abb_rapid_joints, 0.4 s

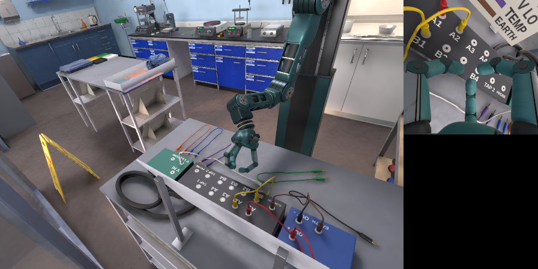R joints 16 16 91 48 -85 53, 605 -41 941, 70 0 -71, 12 -99 12, 25, tips 0 -21 137, 18 10 136, -18 10 136. Torso joints 759. Base. Camera 1043 224 1503, -59 -54 -60, -59 79 -12
MoveAbsJ [16.5,15.7,90.5,47.7,-85.3,52.6], vmax, fine, tool0;
g_MoveTo 24.8;
Set_thumb [0.0,-20.9,136.8];
Set_index [17.6,10.2,136.4];
Set_middle [-18.1,10.5,136.2];
Set_torso [759.4];
Set_base [0.0,0.0,0.0];

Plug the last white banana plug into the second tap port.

MoveAbsJ [17.1,14.3,91.9,43.3,-91.9,36.6], vmax, fine, tool0;
g_MoveTo 24.9;
Set_thumb [0.0,-20.8,136.5];
Set_index [17.1,10.1,136.0];
Set_middle [-18.2,10.1,136.3];
Set_base [-0.1,0.0,0.0];
